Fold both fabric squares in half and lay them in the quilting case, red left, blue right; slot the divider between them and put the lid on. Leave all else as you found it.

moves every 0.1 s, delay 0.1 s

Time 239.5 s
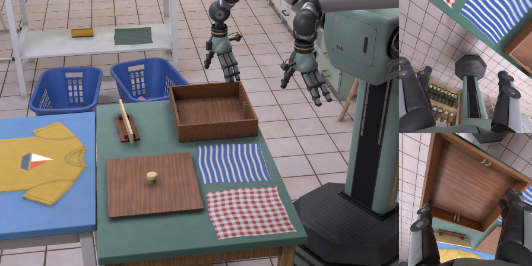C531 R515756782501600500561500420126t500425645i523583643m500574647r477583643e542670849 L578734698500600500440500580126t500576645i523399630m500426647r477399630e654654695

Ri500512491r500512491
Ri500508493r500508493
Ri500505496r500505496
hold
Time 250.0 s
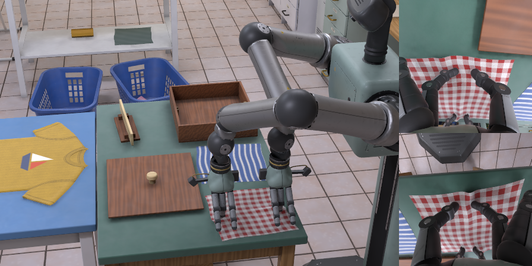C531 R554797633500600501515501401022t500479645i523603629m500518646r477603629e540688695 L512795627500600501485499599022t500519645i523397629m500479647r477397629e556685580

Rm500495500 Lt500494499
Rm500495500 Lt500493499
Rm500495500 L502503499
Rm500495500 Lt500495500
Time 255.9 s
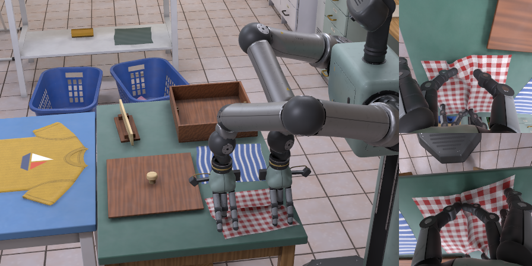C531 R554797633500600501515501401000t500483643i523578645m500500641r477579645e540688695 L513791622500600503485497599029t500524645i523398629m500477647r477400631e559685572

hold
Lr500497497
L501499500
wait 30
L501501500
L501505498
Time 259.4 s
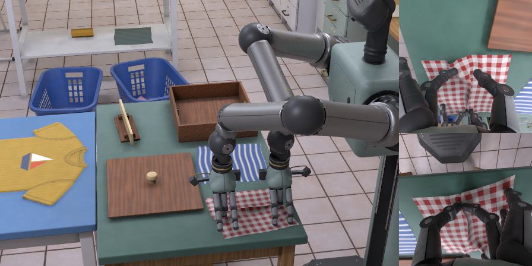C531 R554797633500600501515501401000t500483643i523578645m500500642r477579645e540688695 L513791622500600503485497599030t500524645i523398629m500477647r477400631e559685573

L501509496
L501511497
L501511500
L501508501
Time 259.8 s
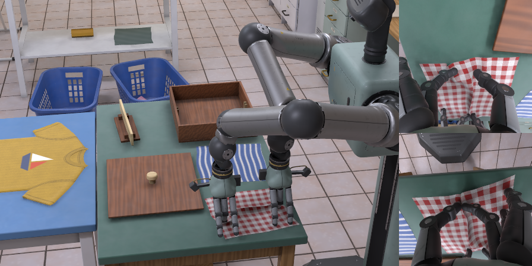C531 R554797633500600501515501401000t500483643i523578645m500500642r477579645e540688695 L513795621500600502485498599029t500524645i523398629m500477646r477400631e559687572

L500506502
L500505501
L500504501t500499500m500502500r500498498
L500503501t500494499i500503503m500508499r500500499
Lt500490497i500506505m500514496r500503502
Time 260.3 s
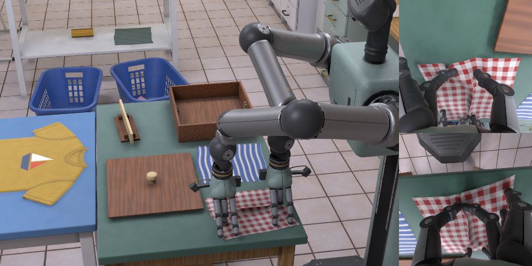C531 R554797633500600501515501401000t500483643i523578645m500500642r477579645e540688695 L513795621500600502485498599029t500524644i523398629m500477645r477400631e558688572

Lt500489497i500506505m500516496r500505504
Lt500493498i500506505m500508498r500505504
Lt500497500i500506505m500500501r500504503
Lt500499501i500507505m500496502
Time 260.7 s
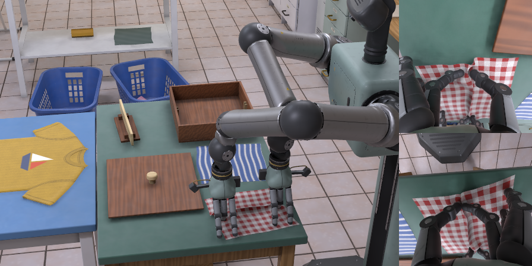C531 R554797633500600501515501401000t500483643i523578645m500500642r477579645e540688695 L513796621500600503485497599008t500516642i523403634m500491642r477408638e558688572

Lt500500502i500503502m500495503r500500499
Lt500501501i500499499m500496502r500497498
L502502500t500501501i500498499r500496497
L502503500i500499499m500497501r500498498
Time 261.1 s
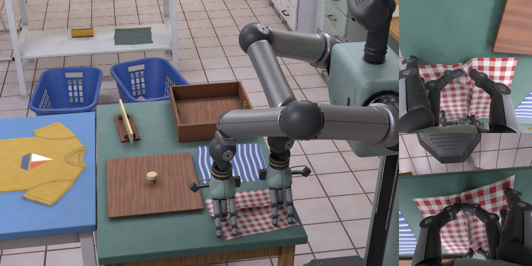C531 R554797633500600501515501401000t500483643i523578645m500500642r477579645e540688695 L513796621500600503485497599011t500516643i523408638m500488644r477409638e558688572

Lt500501501i500498498r500496497
Li500496497m500496502r500494495
hold
L502504499i500497497r500495495
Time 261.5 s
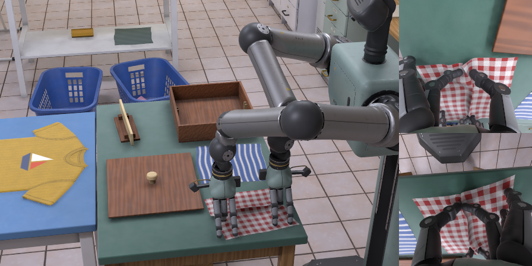C531 R554797633500600501515501401000t500483643i523578645m500500642r477579645e540688695 L513796621499600503485497599011t500516643i523406636m500487644r477406636e558688572

Li500498498r500495496
hold
Lt500502501i500498498r500495496
Li500498499
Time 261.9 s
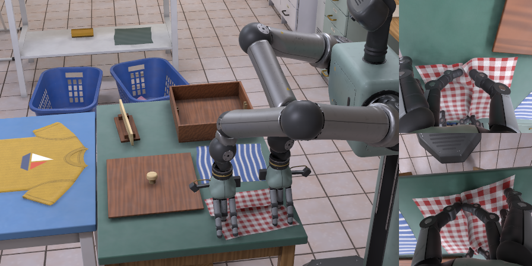C531 R554797633500600501515501401000t500483643i523578645m500500642r477579645e540688695 L513796621499600503485497599011t500516643i523402633m500487644r477402633e558688572

hold
Lt500499501m500499501r500499499
Lt500489497m500514495r500501501
L502503500t500479490i500503502m500529484r500504503
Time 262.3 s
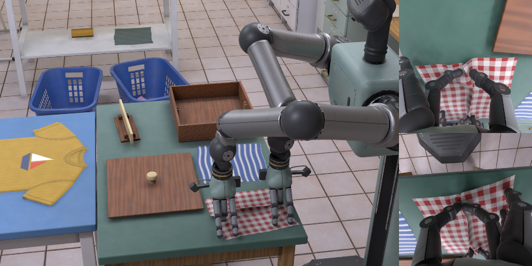C531 R554797633500600501515501401000t500483643i523578645m500500642r477579645e540688695 L513796621499600503485497599011t500516643i523400632m500488644r477400631e558688572

Lt500471484i500506505m500537474r500506505
Lt500473485i500506505m500533476r500507505
Li500506505m500532477r500506505
Li500506504r500506504
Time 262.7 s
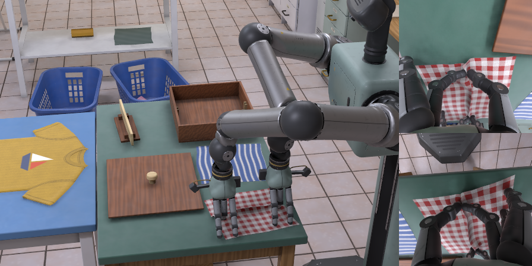C531 R554797633500600501515501401000t500483643i523578645m500500642r477579645e540688695 L513796621500600503485497599000t500511642i523405635m500495642r477405636e558689572

Lr500506504
Li500503502m500533477
Li500505503r500504503
hold
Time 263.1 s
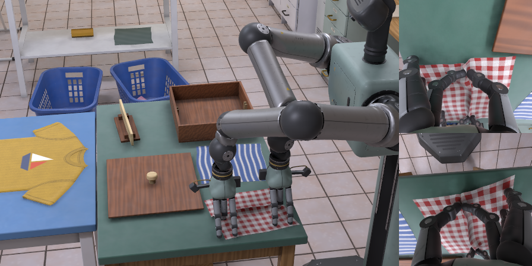C531 R554797633500600501515501401000t500483643i523578645m500500641r477579645e540688695 L513796621500600503485497599000t500511642i523411640m500495642r477412641e558688572

Li500503502r500501500
Li500503501r500498498
Li500502501
hold
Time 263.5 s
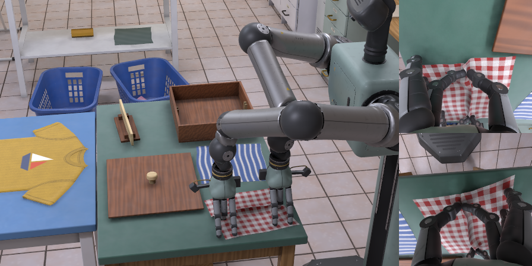C531 R554797633500600501515501401000t500483643i523578645m500500641r477579645e540688695 L513796621500600503485497599000t500511642i523415642m500495642r477416643e558688572

Li500503501
Li500502501
Li500502501
Li500503501
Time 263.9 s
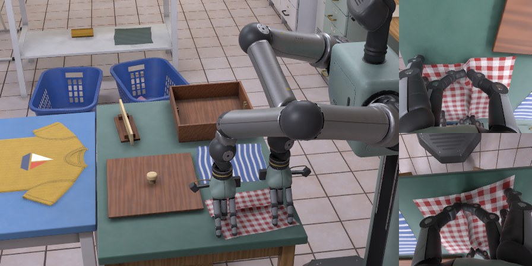C531 R554797633500600501515501401000t500483643i523578645m500500642r477579645e540688695 L513796621500600503485497599000t500511642i523420644m500495642r477416643e558688572

Li500502501
Li500502501
R501501499 L501501499i500503501
R501493499 L501493499i500502501
R501483500 L501483500i500502501
R501471500500501500500m500467474 L501471503500502500500
R502462499500503500500t500527485 L501462504499503500500m500534476
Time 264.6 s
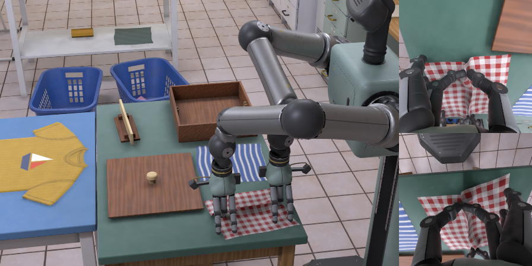C531 R554793633500600501515501401000t500484643i523578645m500500642r477578645e540686696 L513791621500600503485497599000t500511642i523422645m500495642r477416643e559687572

R502456499500504500500 L500455505500504500500
R501451498500504500500e511473509 L499451505500505500500
R501451498500505500500e514472508 L499451504500505500500
R501450498500505500500 L499450505500505500500
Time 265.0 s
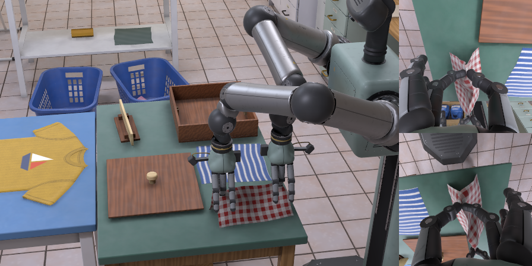C531 R554773631500600501509501400000t500484643i523578645m500500642r477578645e544676700 L512771622500600503492497600000t500511643i523422645m500495642r477416643e564677572

R501452497500504500500 L499452505500504500500
R501456498501504500500e518475503 L499455505499504499500e510477514
R501467499501504500500e520475502 L500466504499503499500e507482513
R502477500e515483502 L500477503500502500500e505489509
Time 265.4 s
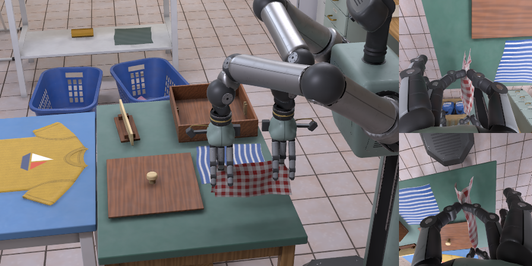C531 R554753630500600501502501400000t500484643i523578645m500500642r477578645e551664703 L512751624500600502498498600000t500511642i523422645m500495642r477416643e570666576

R501488500500501500500e506493501 L501489502
L500496501500501500500
hold
L501500501
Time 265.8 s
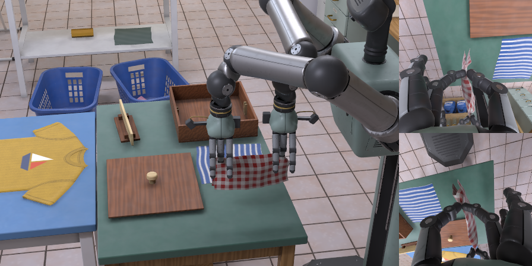C531 R554748630500600501500501400000t500484643i523578645m500500642r477578645e555659703 L512747624500600503500497600000t500511642i523422645m500495642r477416643e571663578

hold
hold
hold
hold
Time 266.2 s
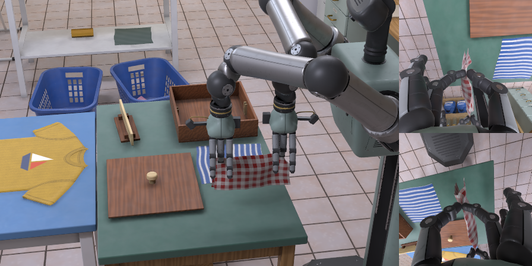C531 R555748630500600501500501400000t500484643i523578645m500500642r477578645e555660703 L512747624500600503500497600000t500511642i523422645m500495642r477416643e572663578

hold
hold
B500495500
B501487500
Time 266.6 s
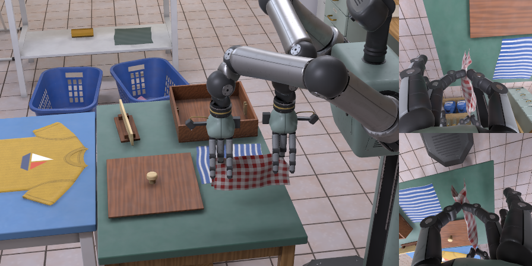C531 R554748630500600501500501400000t500484643i523578645m500500642r477578645e555660703 L512747624500600503500497600000t500511642i523422645m500495642r477416643e571663578

B502477500
B502469500
B502461500
B503454500
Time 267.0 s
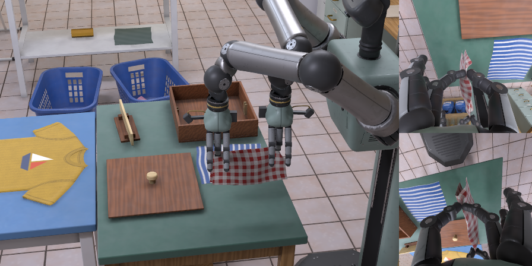C531 R552748641500600501500501400000t500484643i523578645m500500642r477578645e553660713 L510747635500600503500497600000t500511643i523422645m500495642r477416643e569663587

B504447500
B504443500
Lt500474484 B504438500
B505435500
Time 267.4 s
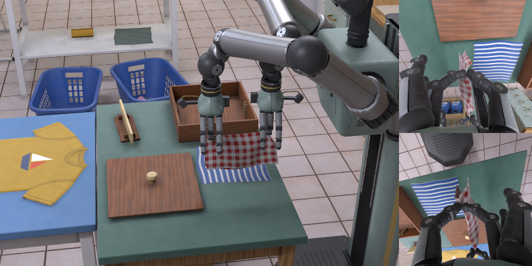C531 R548748664500600501500501400000t500484643i523578645m500500642r477578645e549660734 L505747658500600503500497600000t500511643i523422645m500495642r477416643e565663609

B505432500
B504431500
B504431500
B505432500
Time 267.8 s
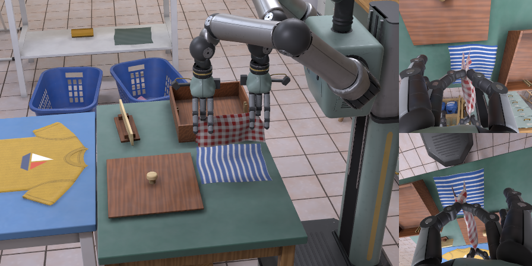C531 R542749694500600501500501400000t500484643i523578645m500500642r477578645e543660763 L499747688500600503500497600000t500511643i523422645m500495642r477416643e560663638

B505435500
B504440500
B504443500
B504448500
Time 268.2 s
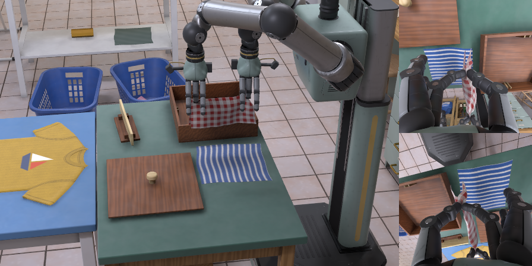C531 R536748722500600501500501400000t500484643i523578645m500500642r477578645e538660791 L494747716500600503500497600000t500511643i523422645m500495642r477416643e554663666

B503456500
B502463499
B502471500
B501479500
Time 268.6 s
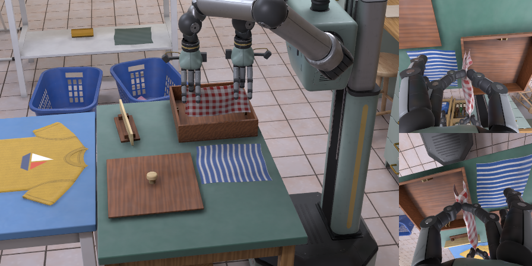C531 R533748740500600501500501400000t500484643i523578645m500500642r477578645e534660811 L490747735500600502500498600000t500511643i523422645m500495642r477416643e550663686

B501488500
hold
hold
hold
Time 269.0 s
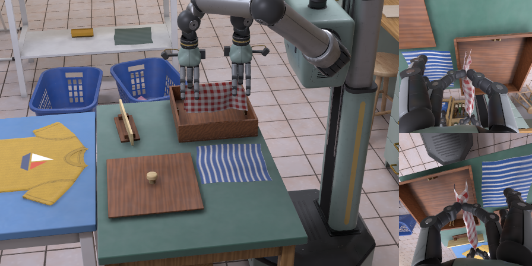C531 R532748745500600501500501400000t500484643i523578645m500500642r477578645e532660817 L489747739500600502500498600000t500511643i523422645m500495642r477416643e549663692

hold
hold
hold
hold
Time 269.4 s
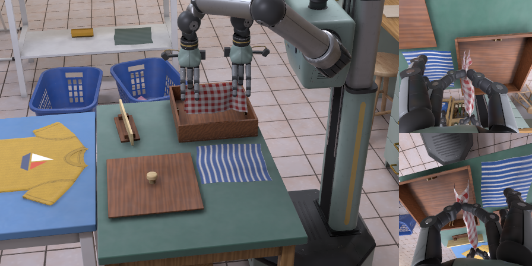C531 R532748744500600501500501400000t500484643i523578645m500500642r477578645e532660817 L489747738500600503500497600000t500511643i523422645m500495642r477416643e549663692

hold
hold
hold
hold
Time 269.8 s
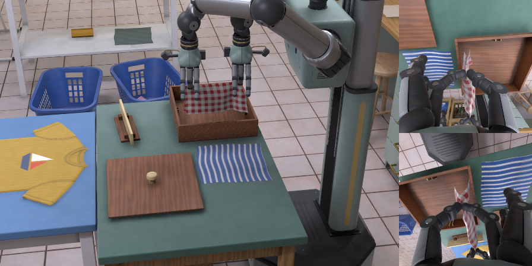C531 R532748744500600501500501400000t500484643i523578645m500500642r477578645e532660817 L489747738500600503500497600000t500511643i523422645m500495642r477416643e549663692

hold
hold
hold
hold
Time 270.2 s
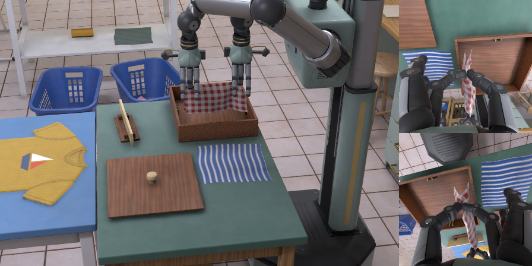C531 R532748744500600501500501400000t500484643i523578645m500500642r477578645e532660817 L489747738500600503500497600000t500511643i523422645m500495642r477416643e549663692

hold
hold
hold
hold
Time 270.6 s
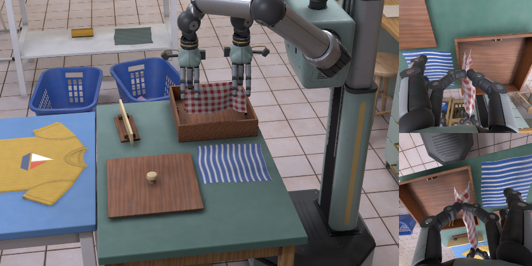C531 R532748744500600501500501400000t500484643i523578645m500500642r477578645e532660817 L489747738500600503500497600000t500511643i523422645m500495642r477416643e549663692

hold
hold
hold
hold
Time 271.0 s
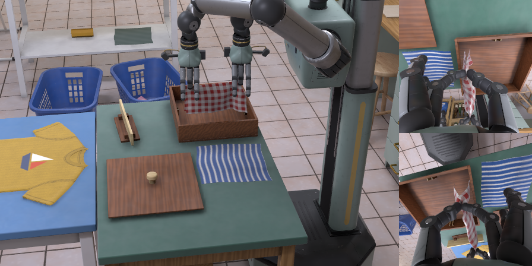C531 R532748744500600501500501400000t500484643i523578645m500500642r477578645e532660817 L489747738500600503500497600000t500511643i523422645m500495642r477416643e549663692

hold
hold
hold
hold
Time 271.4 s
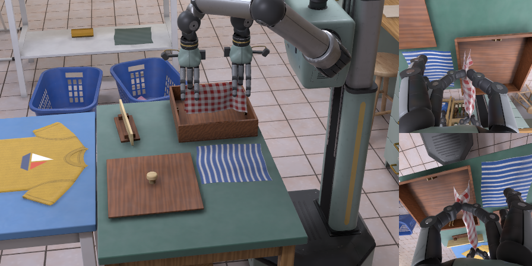C531 R532748744500600501500501400000t500484643i523578645m500500642r477578645e532660817 L489747738500600503500497600000t500511643i523422645m500495642r477416643e549663692

hold
hold
hold
hold
